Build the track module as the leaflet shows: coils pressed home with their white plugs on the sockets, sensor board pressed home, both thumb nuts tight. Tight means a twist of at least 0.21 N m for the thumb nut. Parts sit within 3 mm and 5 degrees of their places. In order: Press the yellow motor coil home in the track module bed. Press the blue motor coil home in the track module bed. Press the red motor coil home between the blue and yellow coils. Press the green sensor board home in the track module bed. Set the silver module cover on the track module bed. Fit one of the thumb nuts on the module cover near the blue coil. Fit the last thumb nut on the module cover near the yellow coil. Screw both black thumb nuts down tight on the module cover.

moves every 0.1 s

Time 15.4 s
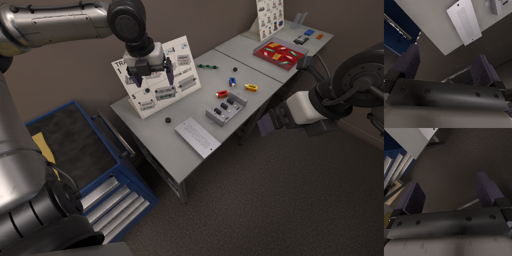C556 R553575303483596520597513519094e595553223 L470578349511599511599489498094e386538325 E546555

hold
R500497500 L500497500
R500491500e500491500 L500491500e500491500
R500483500e500482500 L500482500e500482500
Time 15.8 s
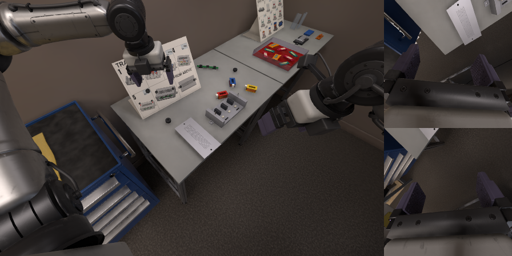C556 R553574303483596520597513519094e595554223 L470578349511599511599489498094e386539325 E546555

R500476500e500477500 L500476500e500477500
R500473500e499476500 L500474500e500476499
R500476500e499477500 L500476500e501477499
R500481500e500481500 L500481500e500481500
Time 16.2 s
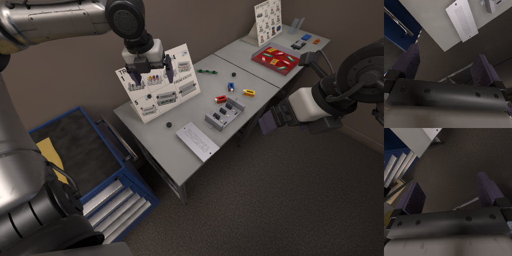C555 R553573303483596520597513519094e595553223 L470576349511599511599489498094e386537325 E546555

R500482500e500482500 L500482500e500482501
R500485500e501483500 L500485500e500483501
R500493500e501489500 Le500489501
L500499500
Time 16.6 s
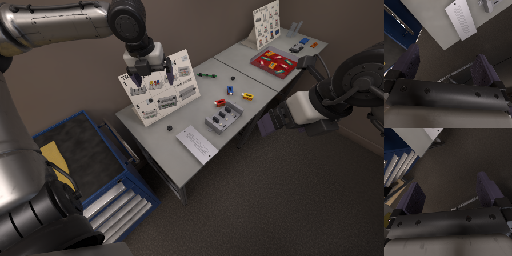C555 R553575303483596520597513519094e595553223 L470579349511599511599489498094e386538325 E546555

hold
R500499500
hold
hold
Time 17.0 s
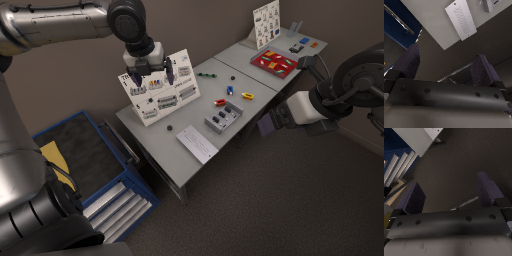C555 R553575303483596520597513519094e595553223 L470578349511599511599489498094e386537325 E546555

B501500502
B503500506
B506500510
B510500514
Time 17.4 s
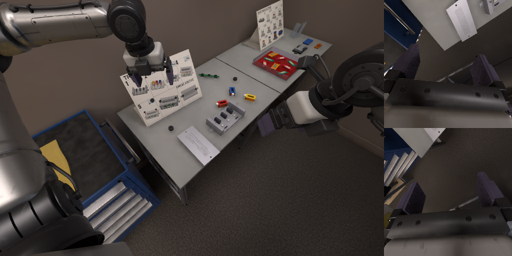C556 R553575303483596520597513519094e595553222 L470578349511599511599489498094e386537325 E546555

B513500519
B515499524
B518499528
B522499531
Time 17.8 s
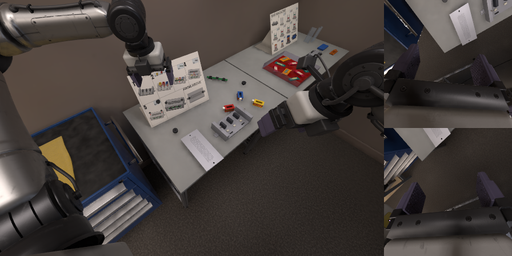C556 R553575303483596520597513519094e594553221 L470578349511599511599489498094e387537326 E546555

B525498535
B528497539
B532496543
B535494547
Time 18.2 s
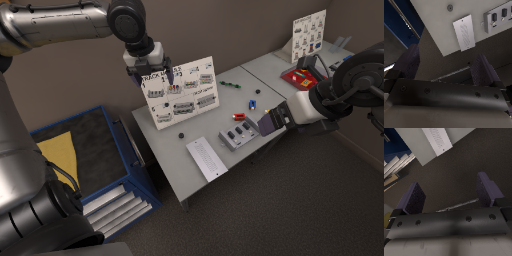C556 R553575303483596520597513519094e594553220 L470578349511599511599489498094e387538326 E546555

B539492550
B543490553
B546487556
B548484559
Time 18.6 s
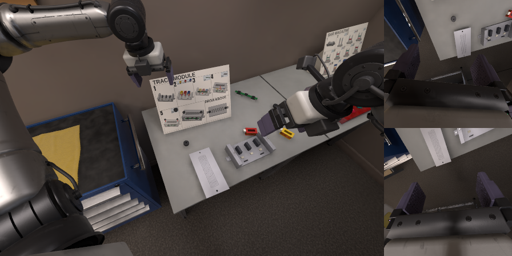C555 R553575303483596520597513519094e593553219 L470578349511599511599489498094e386538326 E546555

B551481561
B554477564
B556473566
B557468568
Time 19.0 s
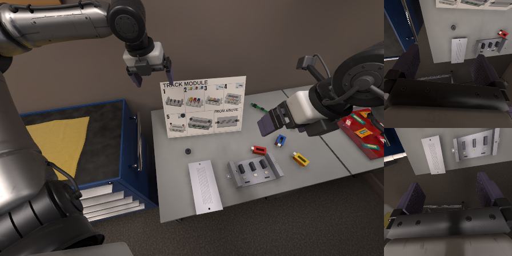C555 R553575303483596520597513519094e592553219 L470578349511599511599489498094e386538327 E546555

B557464569
B558460571
B558456572
B556452573
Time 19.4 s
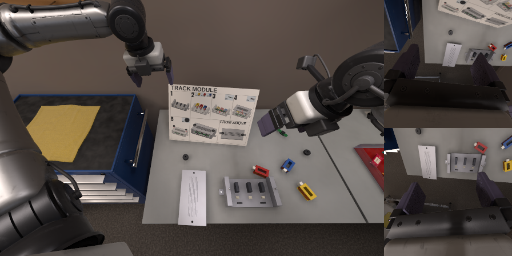C555 R553574303483596520597513519094e591553220 L470578349511599511599489498094e385538328 E546555

B554448573
B552445574
B549442574
B545439574
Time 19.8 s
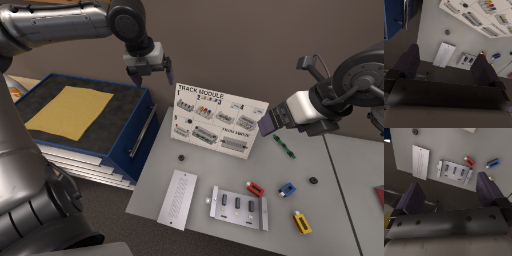C555 R553574303483596520597513519094e591553220 L470578349511599511599489498094e385538329 E546555

B541437573
B536437572
B532437571
B528437570
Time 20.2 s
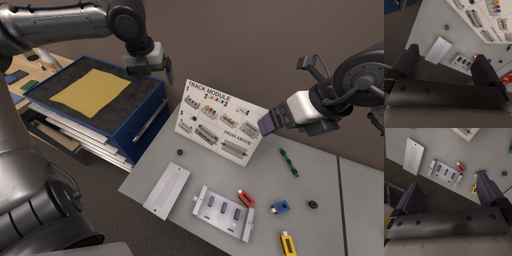C556 R553574303483596520597513519094e592553221 L470578349511599511599489498094e386538329 E546555

B524437569
B520439567
B515442565
B511445563
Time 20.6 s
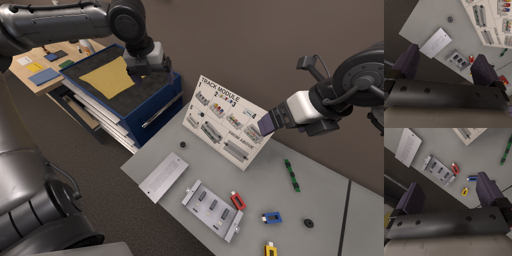C555 R553574303483596520597513519094e593553222 L470578349511599511599489498094e386538329 E546555

B509448560
B506451557
B503454554
B501458551
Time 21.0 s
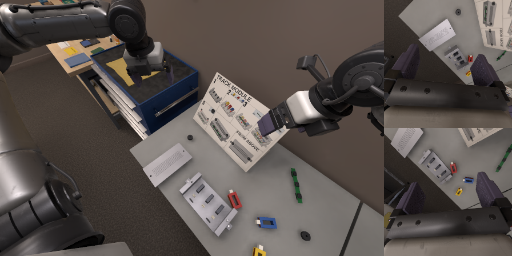C556 R553575303483596520597513519094e594553222 L470578349511599511599489498094e387538329 E546555

B499462548
B498466545
B498470541
B497474537
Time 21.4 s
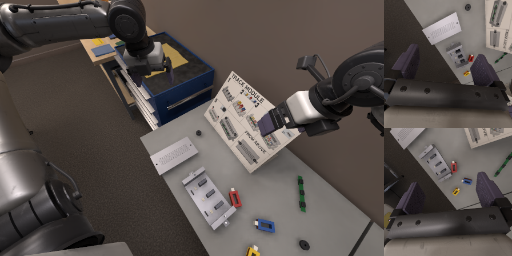C556 R553574303483597520597513519094e594553222 L470578349511599511599489498094e387538328 E546555

B496477533
B496480529
B497484525
B497487521
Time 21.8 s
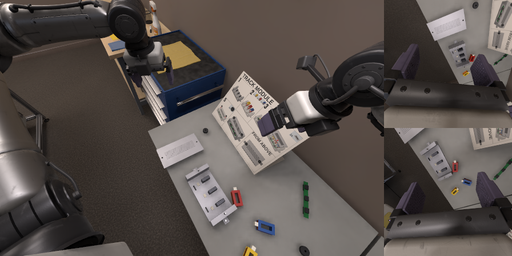C556 R553575303483597520597513519094e595553223 L470578349511599511599489498094e387538327 E546555

B497490517
B498492512
B499495507
B499498503
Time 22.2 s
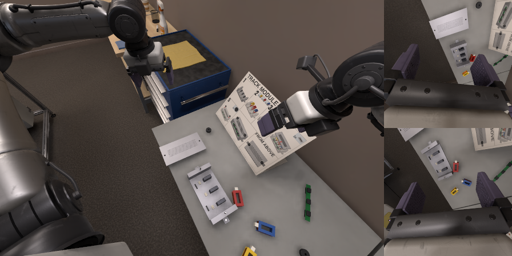C556 R553574303483596520597513519094e595553223 L470578349511599511599489498094e386538326 E546555

hold
hold
hold
hold
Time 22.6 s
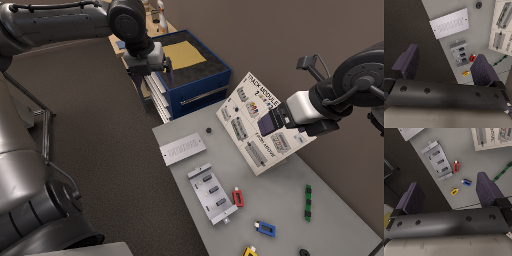C555 R553574303483596520597513519094e595553223 L470578349511599511599489498094e386537325 E546555

hold
E493503
E471512
E439526
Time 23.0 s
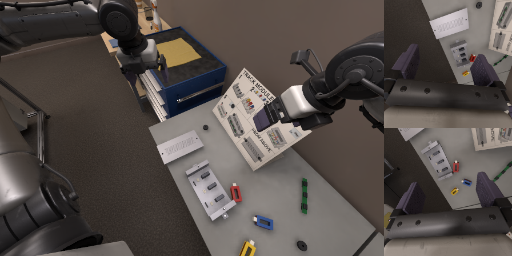C557 R549574306482596519596513525094e595553229 L463578348510599511599489504094e381537318 E542557

E410538
E397543
E405540
E434528
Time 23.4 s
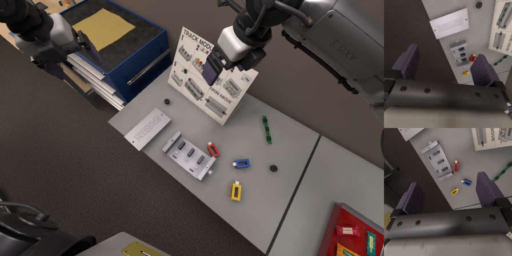C567 R515571323476596511578513561094e589550270 L421575327505599514589489543094e356534267 E519567

hold
hold
hold
hold
hold
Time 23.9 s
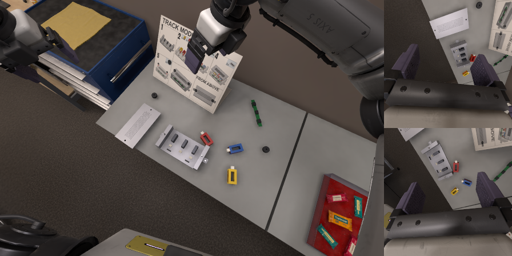C569 R508571324475596509573513567094e586549278 L414575321504599515586489550094e354534256 E514569

hold
R502507497500501500464
R506516494500502500500
R511529489501507500500
R515538485502513500500
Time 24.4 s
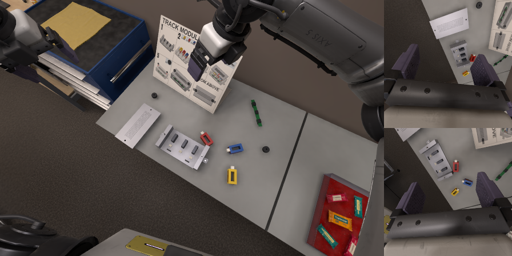C569 R511578322476596511576512564090e590553277 L414575321504599515586489550094e354534256 E514569

R517543483502519500500
R517543483502525500500
R516541485502529500500
R515539486503531499500
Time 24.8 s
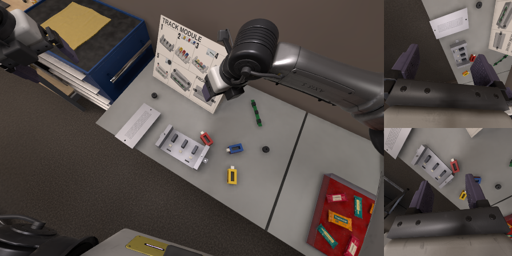C569 R518596315481596522593511534058e601561272 L414575321504599515586489550094e354534256 E514569

R515537486503533498500
R516536486503534498500
R516535486503535498500
R515535486502535497500
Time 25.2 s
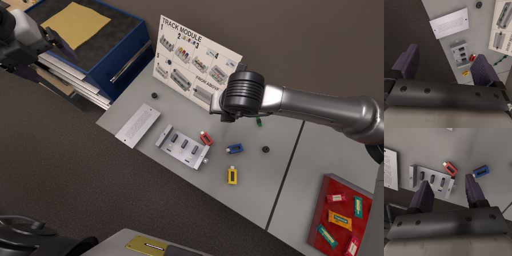C569 R525612309498595532599507485058e604568270 L414575321504599515586489550094e354534256 E514569

R515534486502535497500
R515535486502535497500
R516536485501534496500e496521501
R516536484501533496500
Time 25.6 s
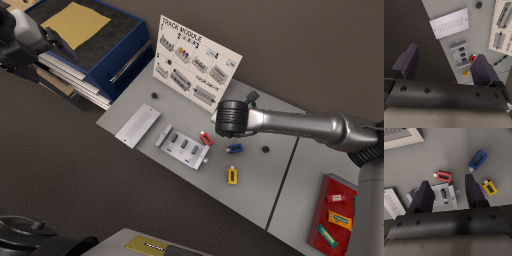C569 R532627302519594530578504438058e602577270 L414575321504599515586489550094e354534256 E514569

R516537484501533496500
R516539484500532497500
R518542484499529497500
R519544484499525497500
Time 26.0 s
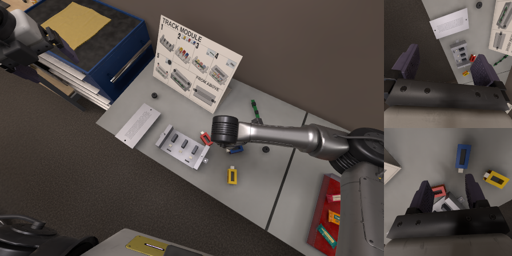C569 R539644296535592517542501409058e601590268 L414575321503599515586489550094e354534256 E514569

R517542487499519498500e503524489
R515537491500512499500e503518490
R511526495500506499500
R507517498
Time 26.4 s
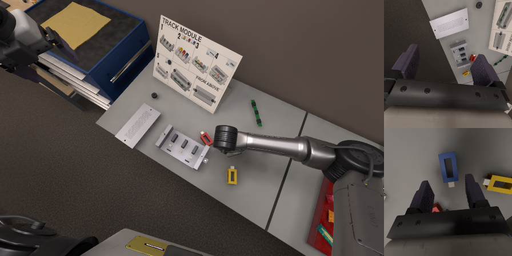C569 R545660291540591509522500403058e603599263 L414575321504599515586489550094e354534256 E514569

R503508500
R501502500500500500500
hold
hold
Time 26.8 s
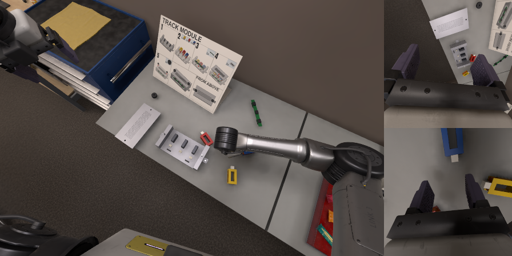C569 R546662291540591509522500402058e603600263 L414575321504599515586489550094e354534256 E514569

hold
hold
R500500494500499500500
R500499487500495500500
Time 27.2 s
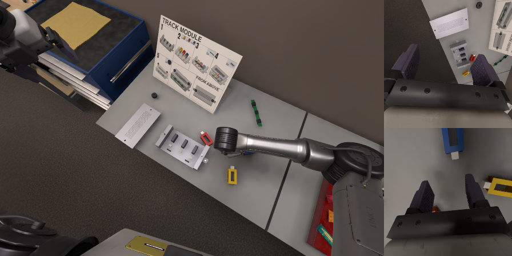C569 R546662290540591509523500403058e603600262 L414575321504599515586489550094e354534256 E514569

R499499479500486501500
R499499474500477501500
R499498473499469501500e514490493
R498498474499465501500e514488493
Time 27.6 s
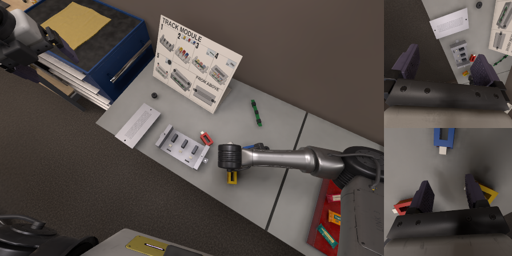C569 R546661280534592520552500415058e608598259 L414575321504599515586489550094e354534256 E514569

R498499476499463502500e515486492
R497500475498462502500e514487491
R497500474498463501500e514488491
R497500473499465501500e513488491
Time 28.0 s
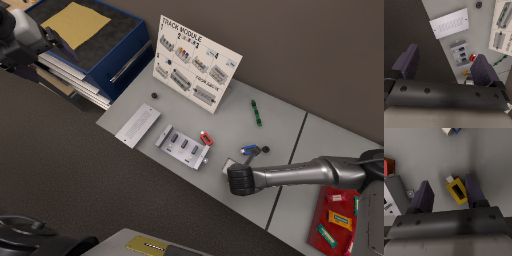C569 R545661269516593533590500456058e614592256 L414574321504599515586489550094e354534256 E514569

R498501474499471501500
R499502475499478500500
R499504481499487500500
R499506488499495500500e504509492
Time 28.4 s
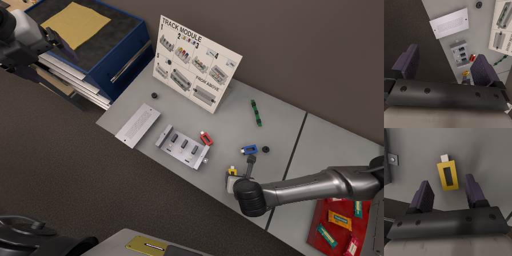C569 R544662259504593536599500488058e618591252 L414575321504599515586489550094e354534256 E514569

Re502508494
R500501499500500500500
R500500500
hold
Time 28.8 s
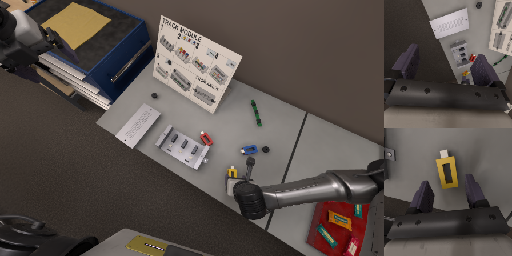C569 R544663258504593536599500489058e619593251 L414575321504599515586489550094e354534256 E514569

R500501500
R500503501
R500507502
R500514505500499500500
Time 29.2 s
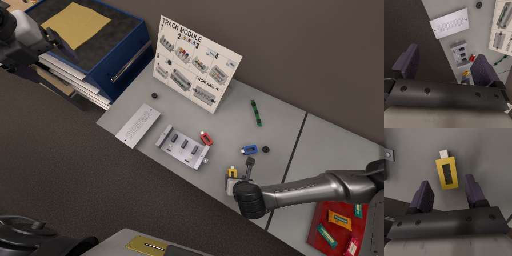C569 R544665258504593536599500489058e619594250 L414575321504599515586489550094e354534256 E514569

R501520507
R501521507e499512495
R501518506500500500469e501515491
R500513504e502512492
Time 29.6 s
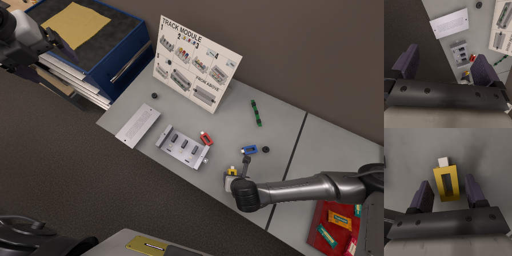C569 R544673261504593535600500490058e618599248 L414575321503599515586489550094e354534256 E514569

R501508503
hold
hold
hold
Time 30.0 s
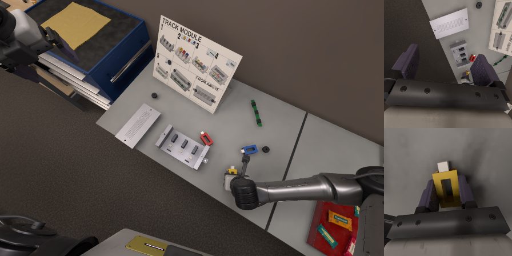C569 R544675262504593536599500490036e618600247 L414575321504599515586489550094e354534256 E514569

hold
R499492500
R498482501500497500500
R492473506500489500500
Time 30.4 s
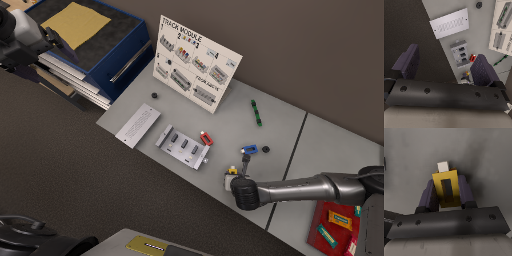C569 R544671262503593535600500492036e619599248 L414575321503599515586489550094e354534256 E514569

R484468512500479500500e496470520
R478471515500470500500e494469521
R476478516500463500500e496475514
R477484515500460500500e497478511
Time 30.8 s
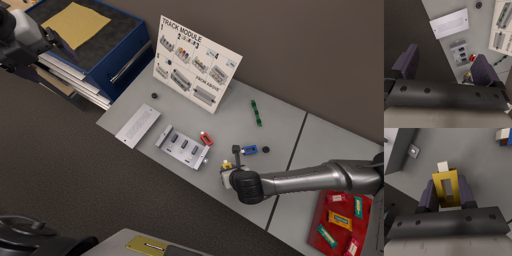C569 R536660267489594533594500533036e617587255 L414575321503599515586489550094e354534256 E514569

R478487514500459501500e495478511
R479489514500459501500
R479490513500458500500e487472518
R480491513500457500500e482471520
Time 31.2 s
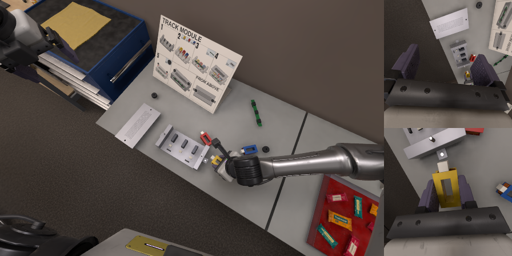C569 R526655273471594520558500582036e613576262 L414575321503599515586489550094e354534256 E514569

R480492512500458500500e476465524
R482493511500460500500e466459527
R482494511500461500500e459458527
R483495512500462501500e461467522
